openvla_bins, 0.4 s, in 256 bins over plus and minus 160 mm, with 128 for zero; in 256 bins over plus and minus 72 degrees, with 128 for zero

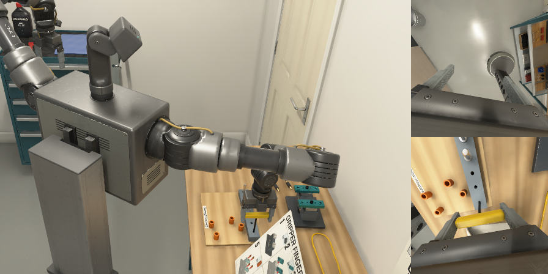R 184 296 1521, -6 82 57, 99 0 11, 89. L -623 -304 1690, -6 82 57, 87 32 -37, 110. Base. Camera 1201, 6 -82 -57

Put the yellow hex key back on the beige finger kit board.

128 128 128 128 128 128 253 128 128 128 128 128 128 255 128 128 128
